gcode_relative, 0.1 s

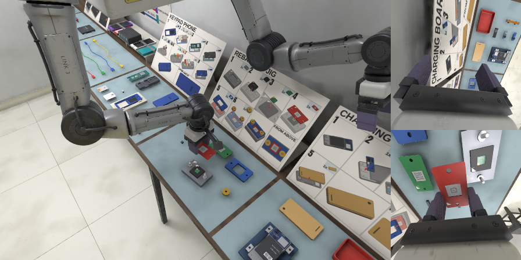R 253 0 75, 1 0 -100, 13 -99 0, 47. L 617 273 329, 38 0 -93, 0 -100 0, 94. Base. Camera 683 -358 747, -54 43 -73, 62 79 0

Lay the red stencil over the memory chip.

T1 G91 G1 X7.3 Y-10.6 Z-1.3 A0.0 B0.0 C0.0 S43.7
